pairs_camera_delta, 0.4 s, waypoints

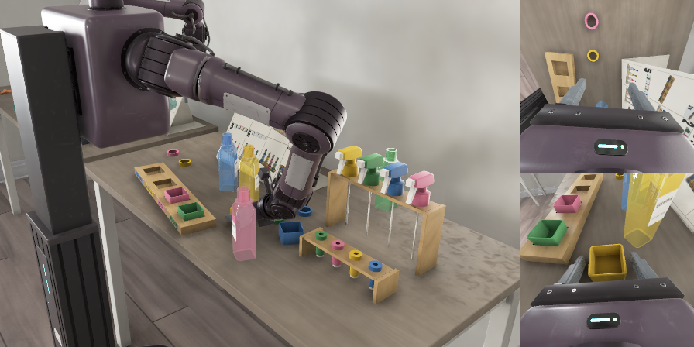R -46 109 1406, -53 19 82, 79 -25 57, 84. L -209 -257 1706, 0 92 40, 88 -19 43, 80. Base. Camera 679, 0 -92 -40

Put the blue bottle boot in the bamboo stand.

R: position x=+42 y=-25 z=-67 rotation rx=-7.1 ry=+2.1 rz=-4.9 | L: position x=+0 y=+0 z=-1 | base forward=+0 left=+0 turn_left=+0.0
